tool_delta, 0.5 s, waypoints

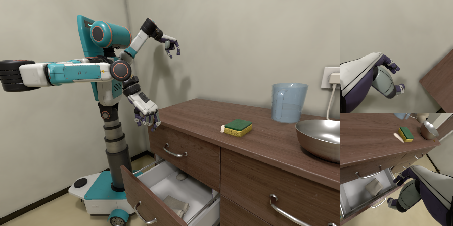R -111 231 603, -22 96 16, 92 26 -29, 46, tips 15 17 122, 23 78 123, 6 78 123, -9 32 78, -18 32 70. L 34 -37 1110, 22 97 13, -83 26 -49, 40, tips 15 -20 122, 23 -75 123, 7 -75 123, -8 -32 78, -18 -32 70. Camera 1097, -2 30 95, 100 8 0

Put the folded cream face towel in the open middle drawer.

R502502499500500500501i500501500m500500500r500499499l500500501 L500498501500500500499t500500500r499501499l500500500
